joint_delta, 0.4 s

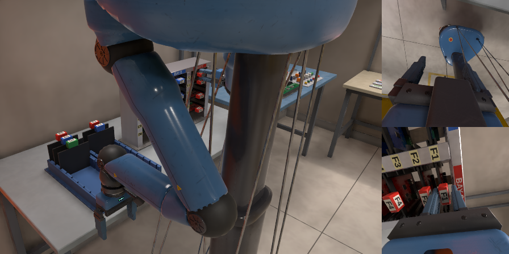R joints 62 38 41 95 -70 -11, 566 -680 289, 99 13 1, -1 0 100, 31. L joints 0 -49 140 0 -92 0, 151 216 124, 0 0 -100, 0 -100 0, 94. Torso joints 806. Base. Camera -419 608 792, 56 -69 -45, -76 -65 5

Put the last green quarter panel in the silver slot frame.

R527454587482476544500 L502498501500502498500 B500500500
